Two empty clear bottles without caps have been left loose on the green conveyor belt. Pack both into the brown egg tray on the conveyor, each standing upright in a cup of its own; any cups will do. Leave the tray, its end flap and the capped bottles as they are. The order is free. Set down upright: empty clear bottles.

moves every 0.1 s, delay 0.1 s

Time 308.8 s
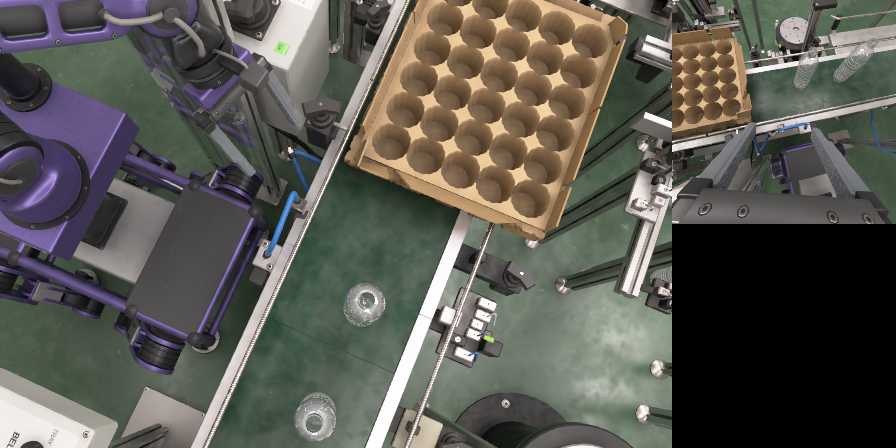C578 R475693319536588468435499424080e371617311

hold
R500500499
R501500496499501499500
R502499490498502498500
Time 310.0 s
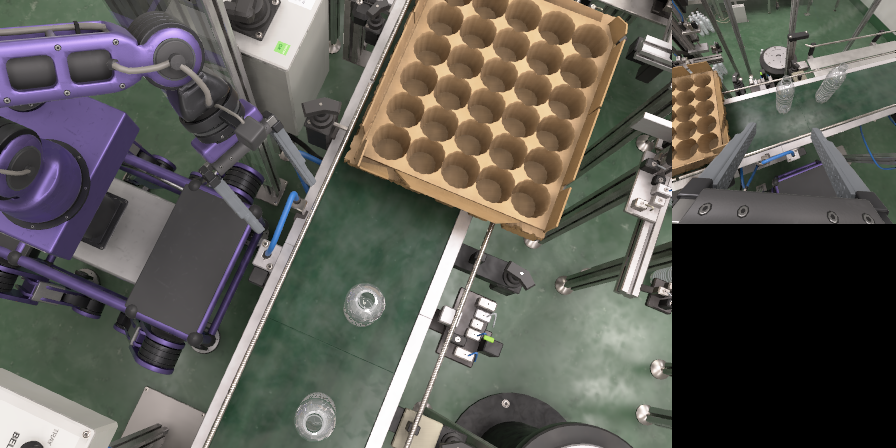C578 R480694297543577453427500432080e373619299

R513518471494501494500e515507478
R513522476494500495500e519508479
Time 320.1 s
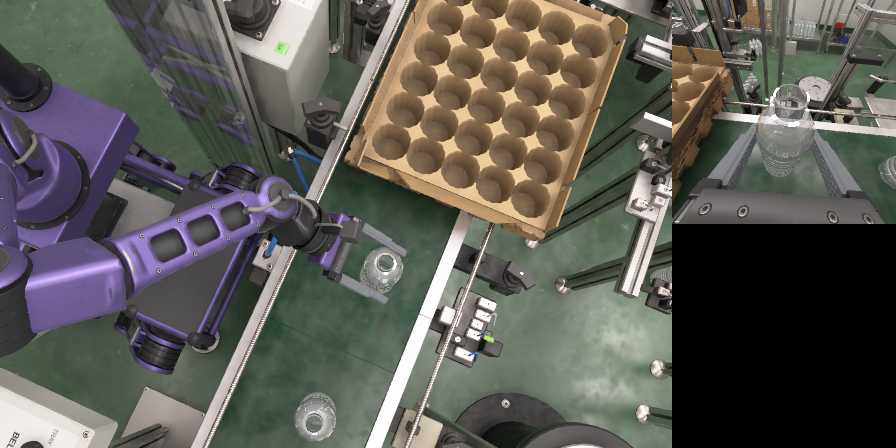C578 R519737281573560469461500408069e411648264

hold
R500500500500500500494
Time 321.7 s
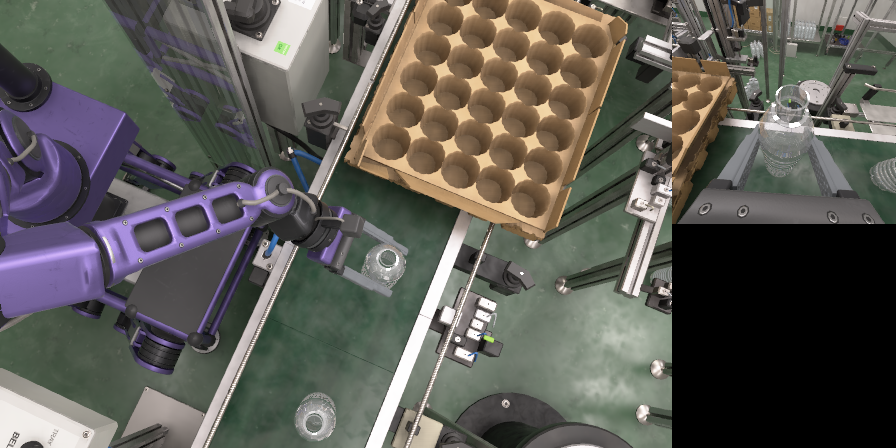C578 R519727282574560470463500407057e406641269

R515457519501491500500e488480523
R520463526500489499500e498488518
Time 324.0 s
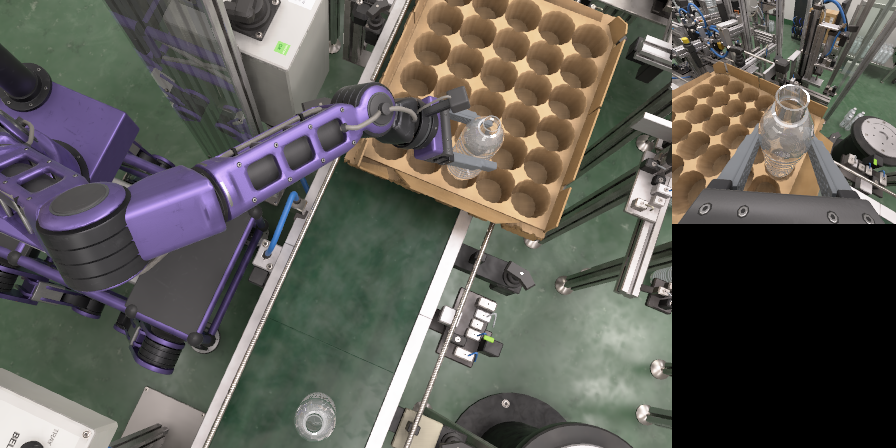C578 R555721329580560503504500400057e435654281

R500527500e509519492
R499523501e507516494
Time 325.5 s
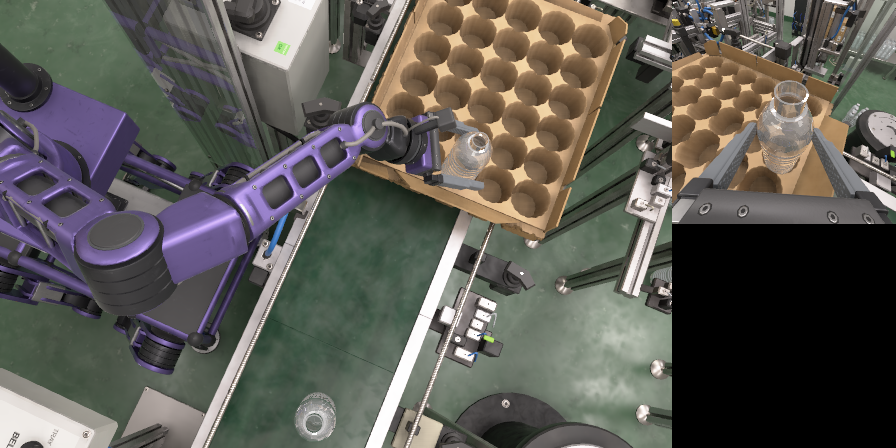C578 R553735329580560503504500400080e439665276

R467475498
R467475498
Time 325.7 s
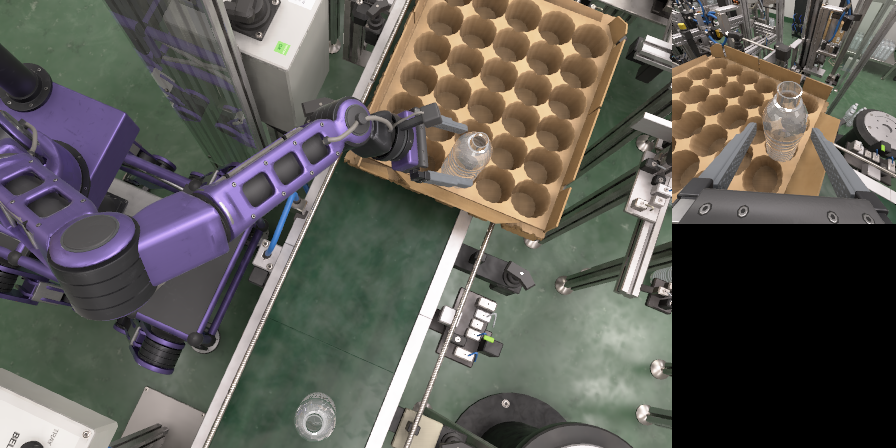C578 R546730329580560503504500400080e435660274

R471478499
R480485500
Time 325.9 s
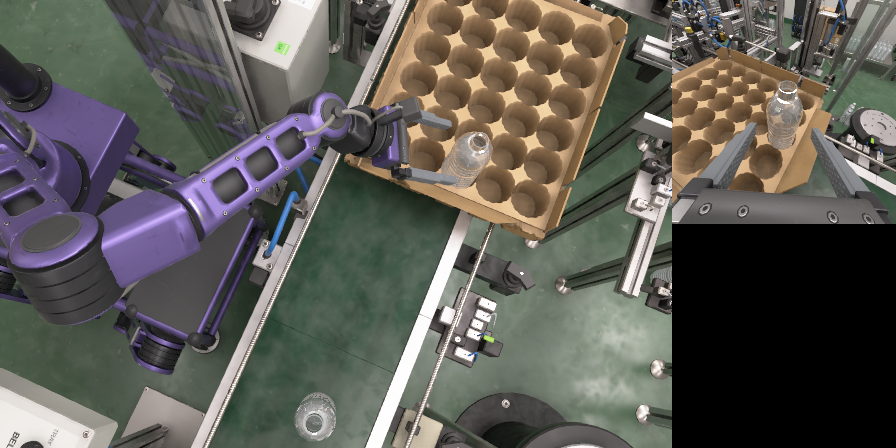C578 R539725328580560503504500400080e429654273

R491494500
hold
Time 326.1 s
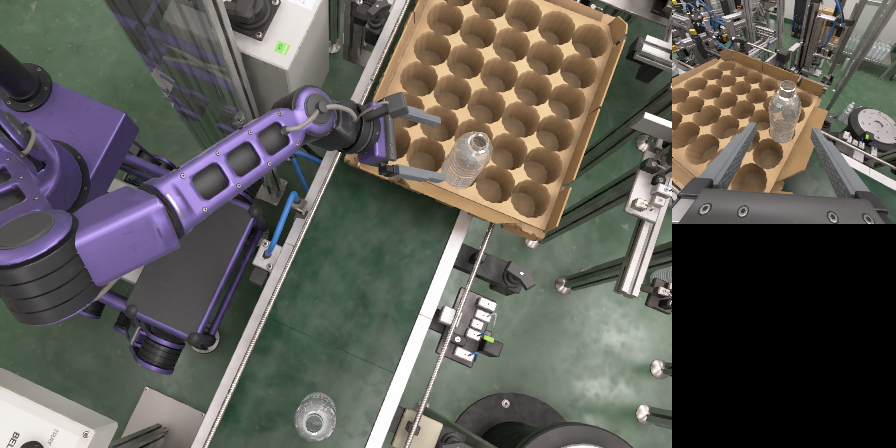C578 R535722328580560503504500400080e424650273

R500501500
hold
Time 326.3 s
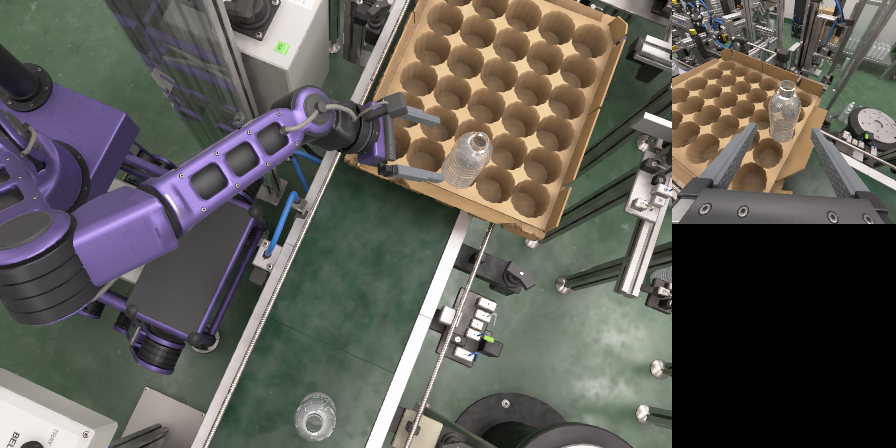C578 R535722328580560503504500400080e424650273

R496499494500501500500
R488498485500503500500
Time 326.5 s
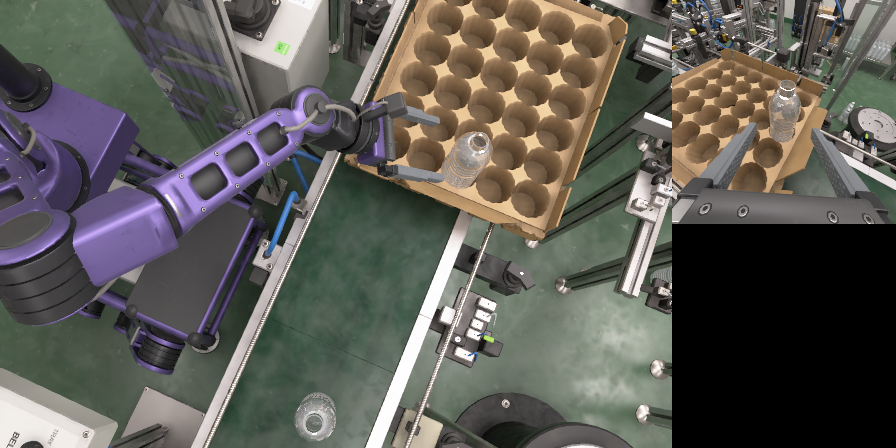C578 R535722328580560503504500400080e424650273

R480496474500505500500
R473496464500507500500
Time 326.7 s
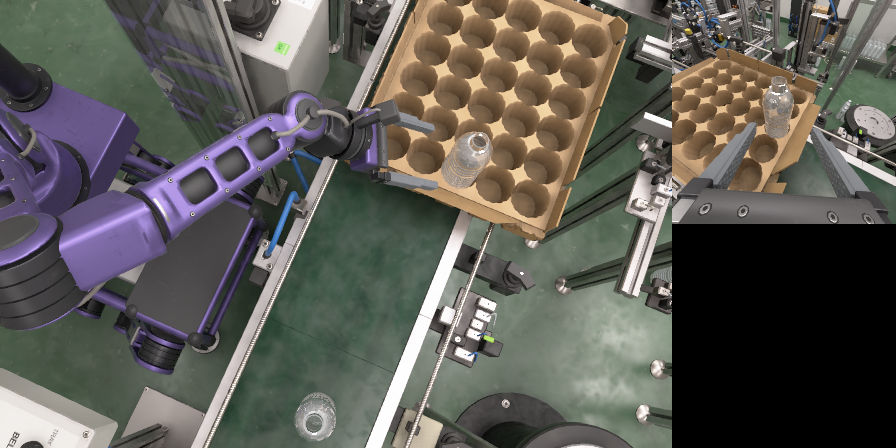C578 R532721324580560501501500400080e421648271

R469496458500509500500
R468496457500511500500
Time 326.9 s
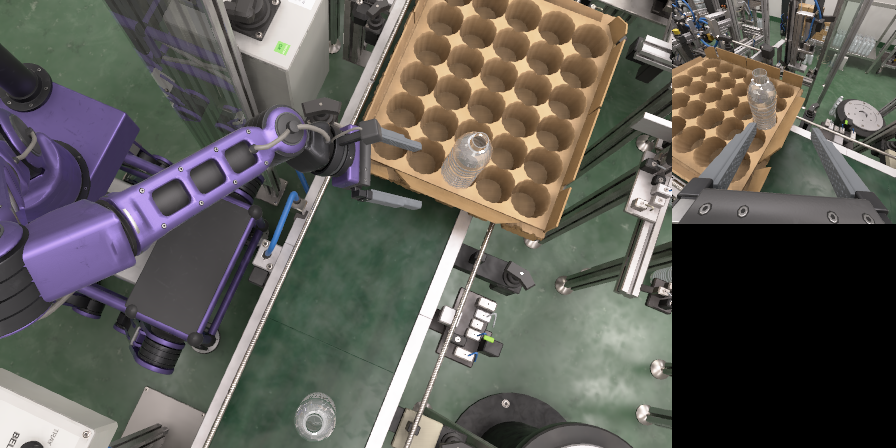C578 R525720315580560496495500400080e414645269

R468497456500512500500
R469498455500513500500
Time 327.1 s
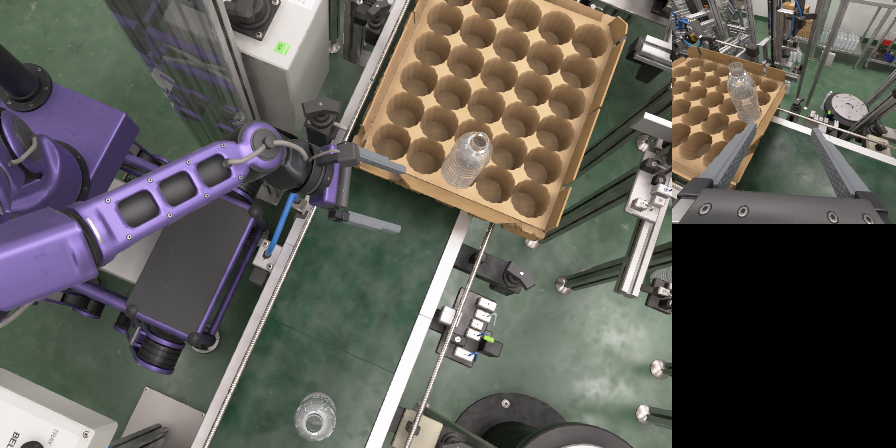C578 R518720305579560489487500401080e406642267

R468498454500513500500e467491496
R468499455500513500500e468492497
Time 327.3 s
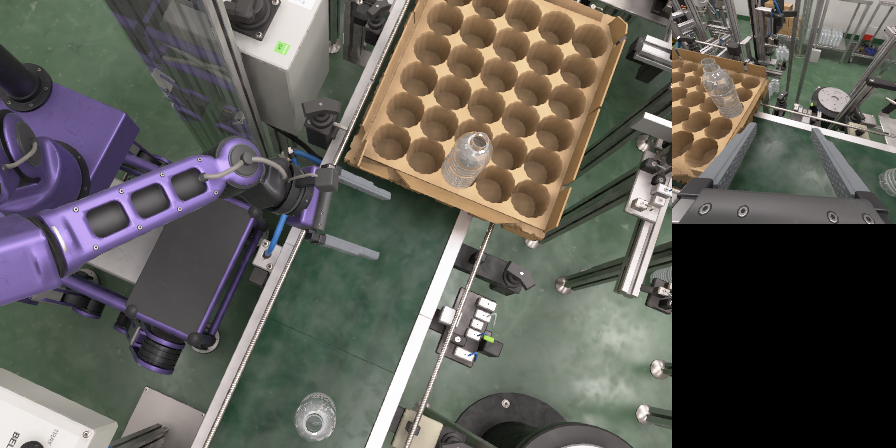C578 R511719295578560482477500403080e398639266

R469500454500514501500e469492500
R469500454500514501500e470494501
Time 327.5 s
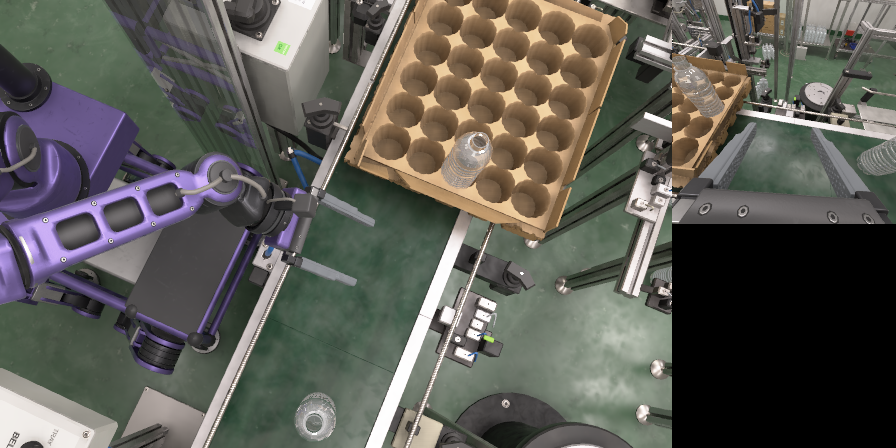C578 R504719285576560474467500406080e390638265

R469501454499513500500
R470502454499512500500
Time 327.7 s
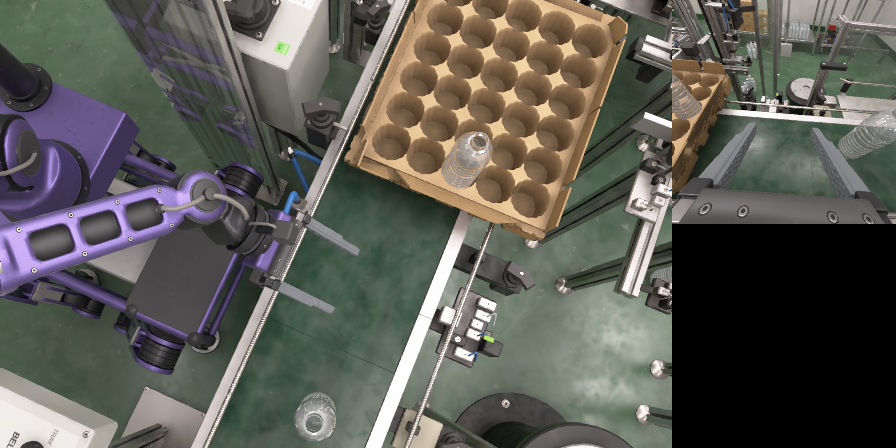C578 R497719275572560466458500409080e383636265

R471504454500512500500
R471505454500511500500
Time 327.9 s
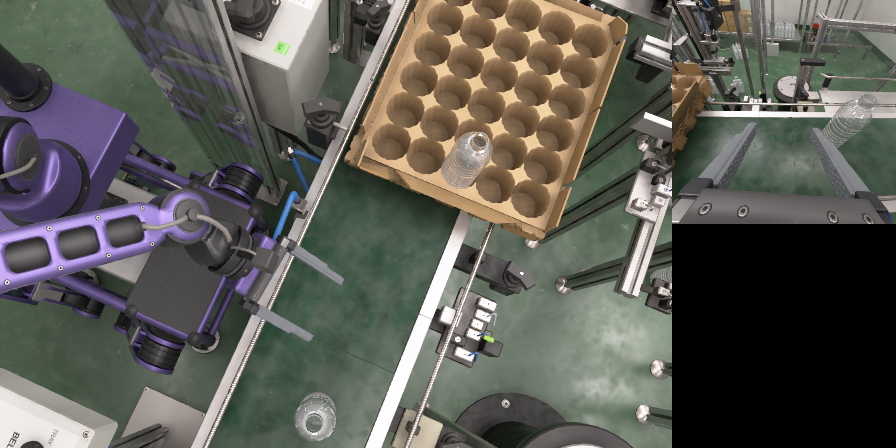C578 R490720265569560460450500414080e377636265

R473505455500510500500e476504496
R475506458500508500500e478506494
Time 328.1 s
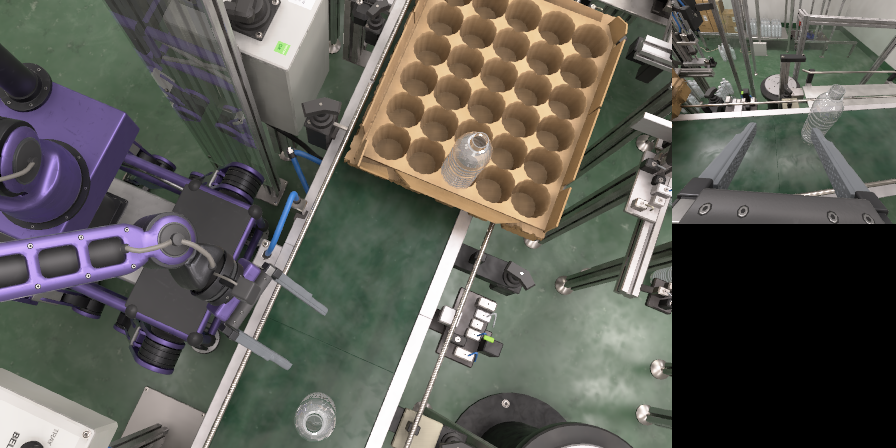C578 R484721255566560454443500418080e371636265

R479506463500506500500e481506494
R484506471e484506495
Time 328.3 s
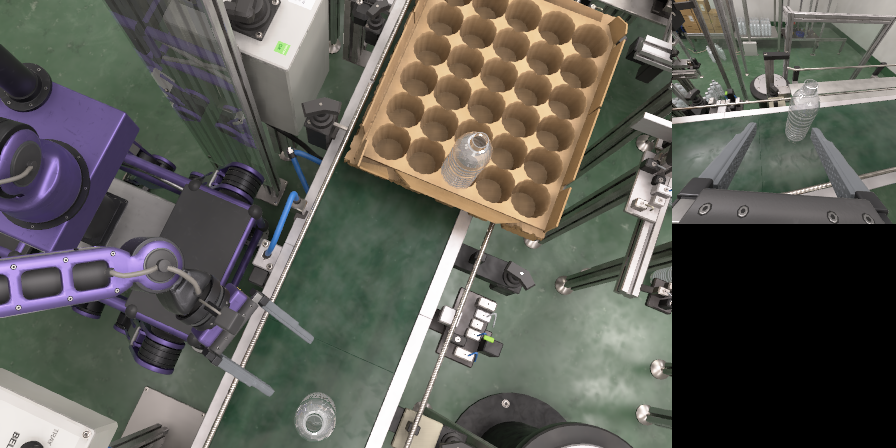C578 R478722246563560451438500421080e366637264

R491504482e489505497
R496502492e495502499
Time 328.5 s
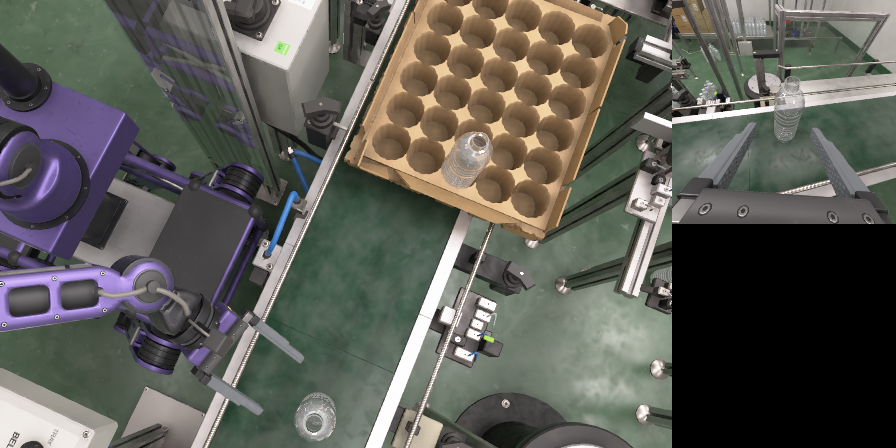C578 R475723240562560450437501422080e362638263

hold
hold
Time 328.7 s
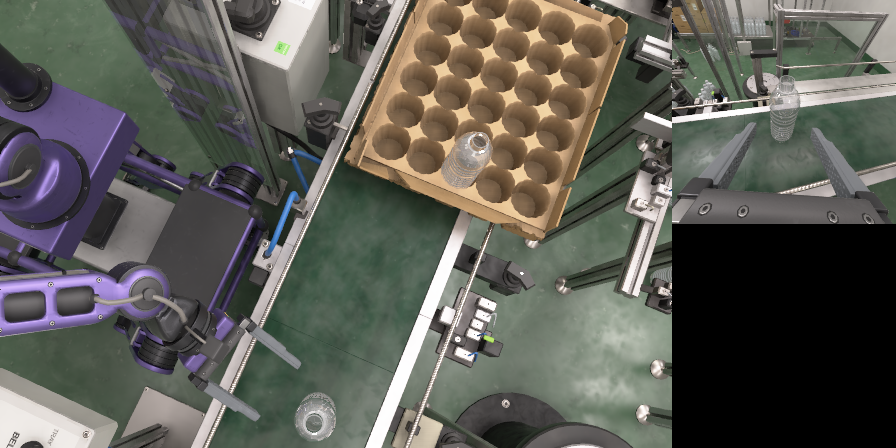C578 R475724239562560450437500422080e361639262

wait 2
R509506494
R518513487
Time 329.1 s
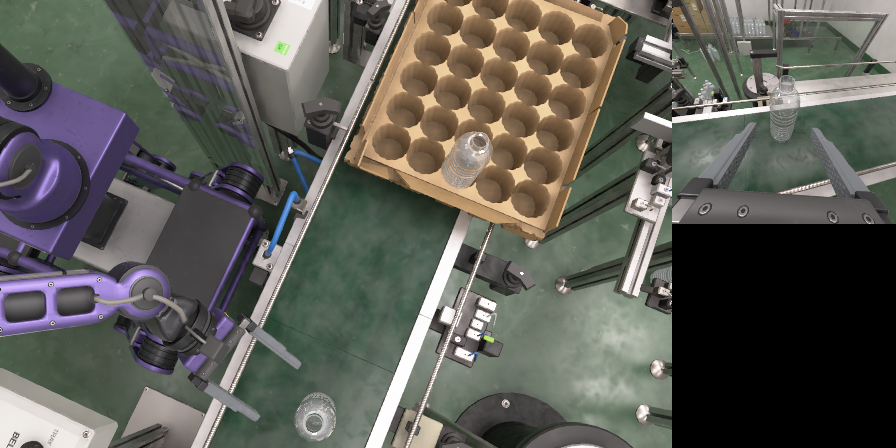C578 R475724239562560450437500422080e361639262

R523519482
R524520481
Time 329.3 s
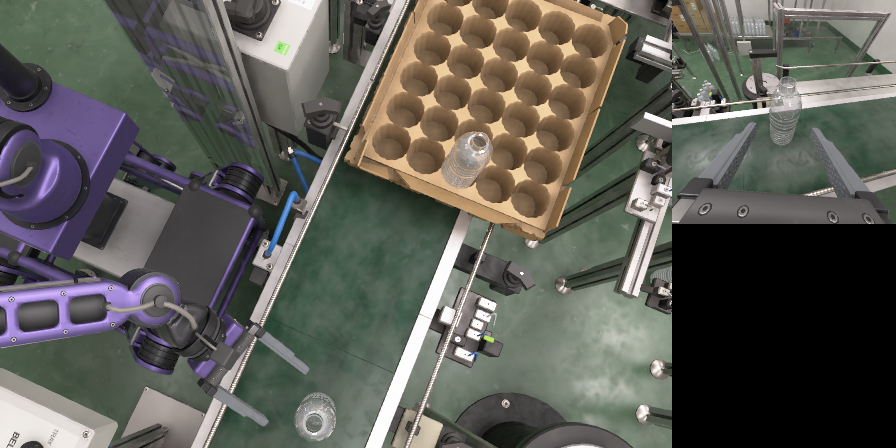C578 R479726236562560450437500422080e365642258

R524520481
R521517483
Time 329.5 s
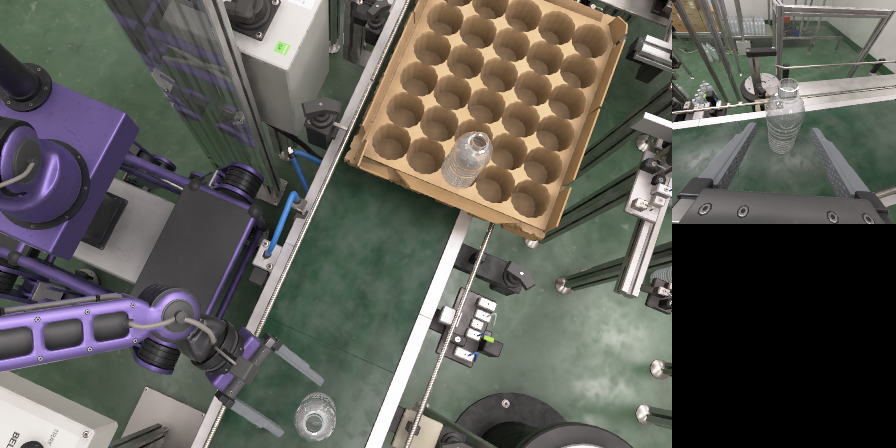C578 R485731232562560450437500422080e370647253

R517514487
R513510491
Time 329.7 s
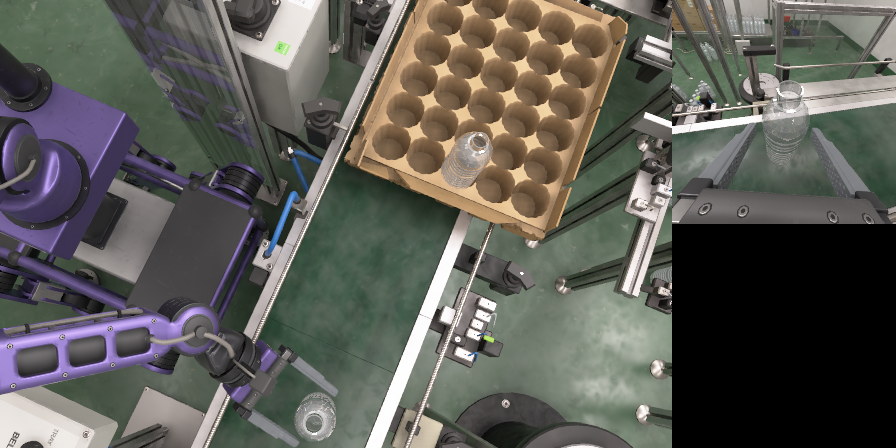C578 R489735228562560450437500422080e375652249

R506505495499500500500
hold
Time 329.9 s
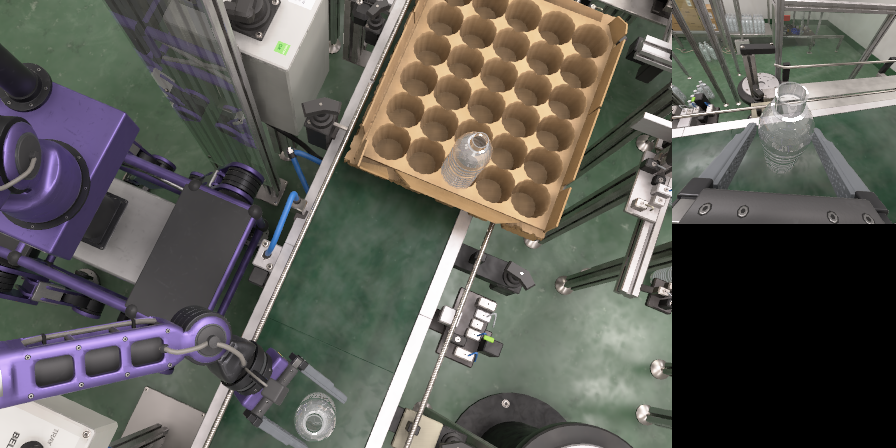C578 R492737226562560450437501422080e377655247

hold
R500499500500500500494
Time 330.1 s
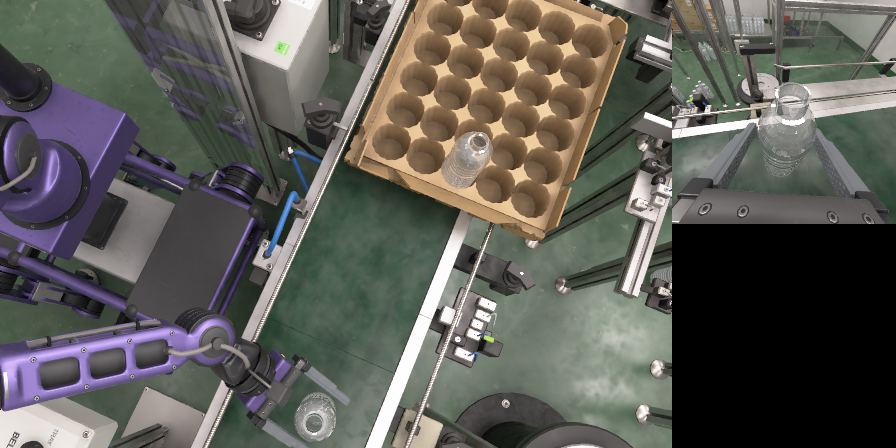C578 R493738225562560450437500422080e378655247

hold
R500500500500500500494
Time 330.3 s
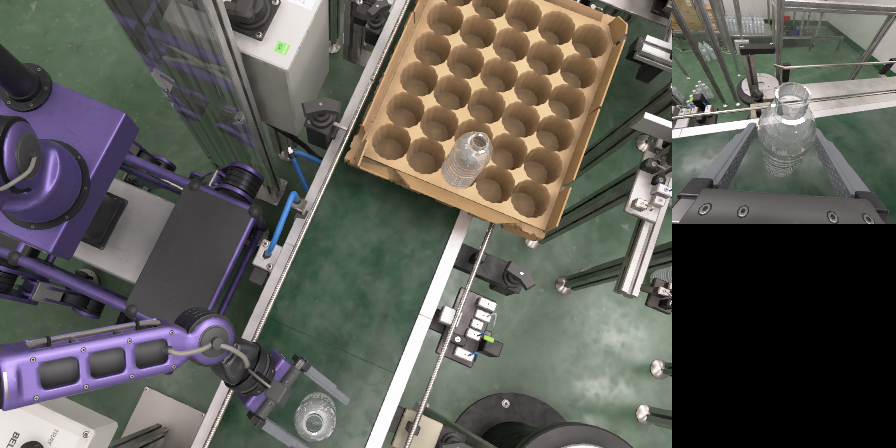C578 R493737225562560450437500422079e378655247

R500500500500500500494
hold
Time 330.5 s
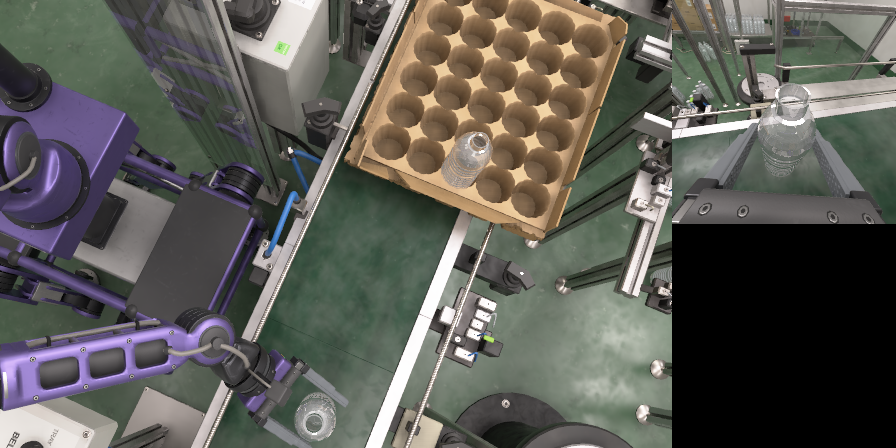C578 R493737225562560450437500422073e378655247

R500500500500500500494
hold
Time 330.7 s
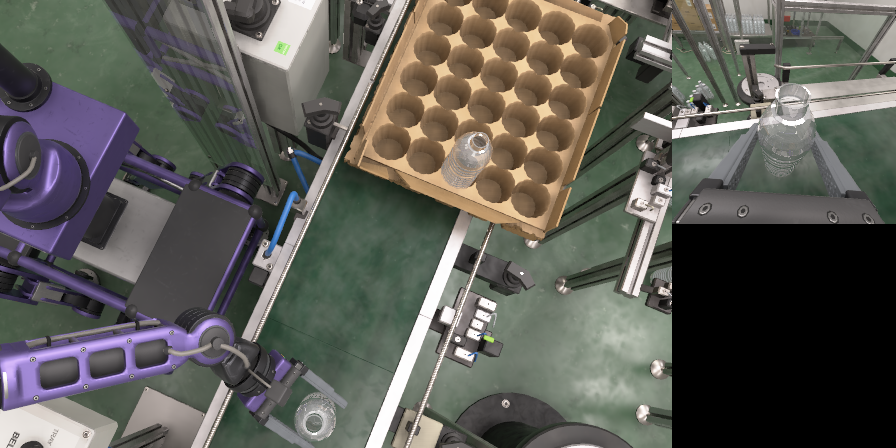C578 R493737225562560450437500422068e378655247

R500500500500500500494
hold
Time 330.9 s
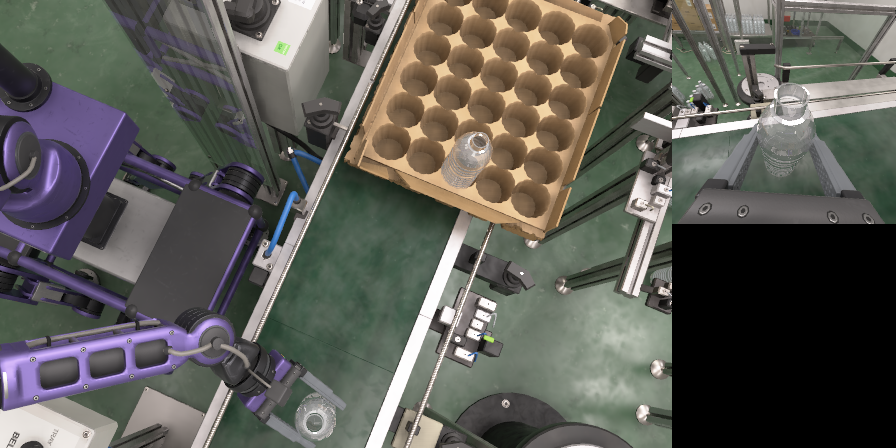C578 R493737225562560450437500422062e378655247

hold
R500500500500500500494
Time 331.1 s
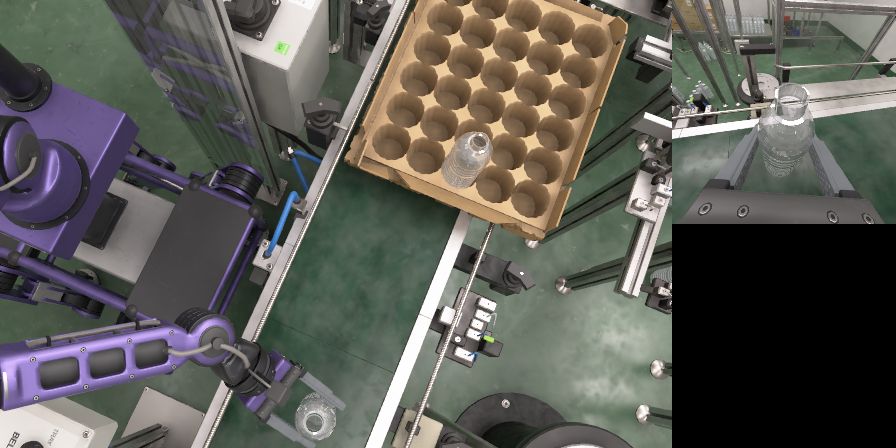C578 R493737225562560450437500422059e378655247

R500500500500500500494
hold
R500500500500500500504
hold
R500498500
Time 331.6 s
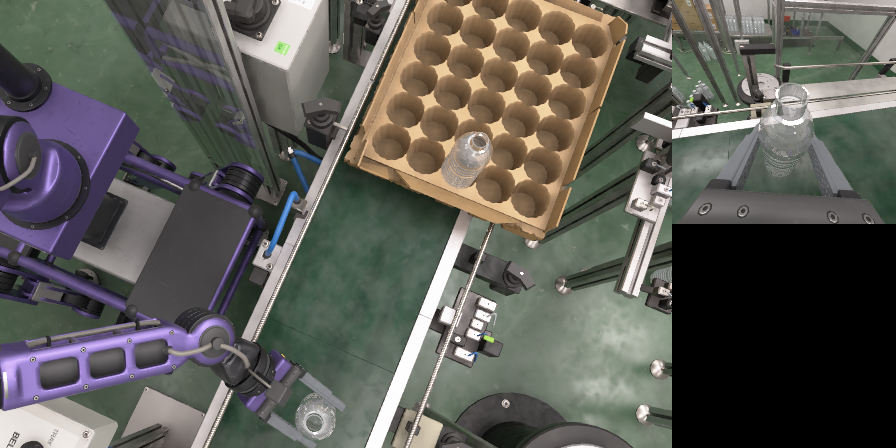C578 R493737225562560450437500422058e378655247

R500485500
R501469501
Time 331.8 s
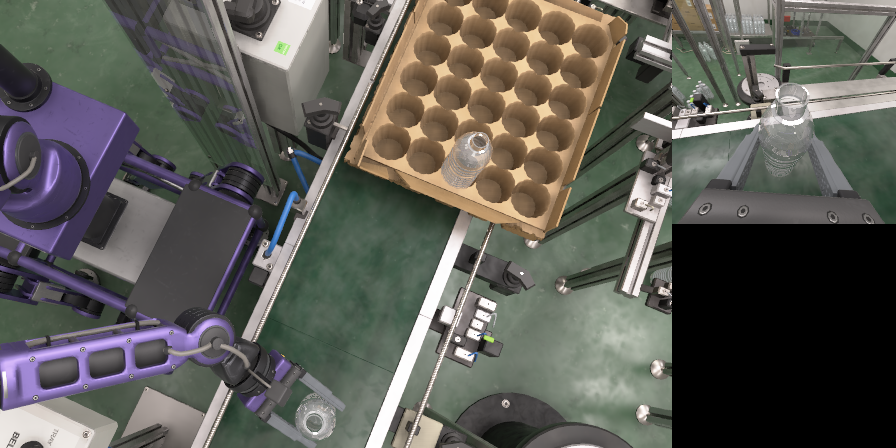C578 R493736225562560450437500422058e378655247

R502457506500498500500
R504451513500495500500
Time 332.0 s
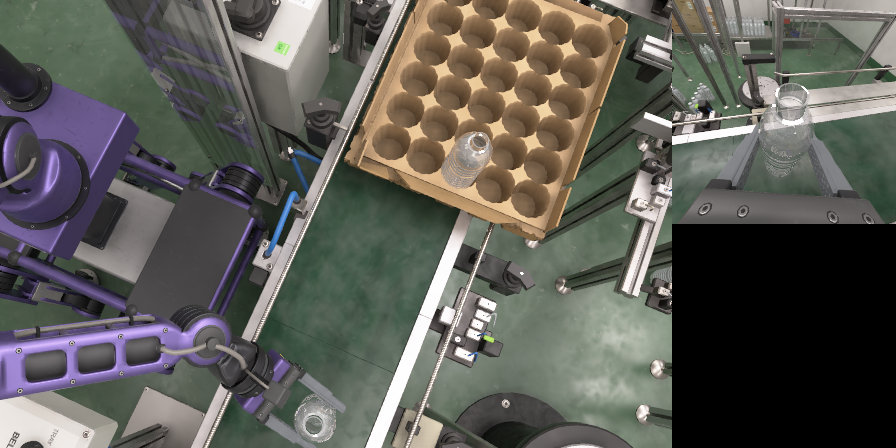C578 R493728226563560450438500422058e377650251

R507450522501492500500
R510457531500491500500e493473532
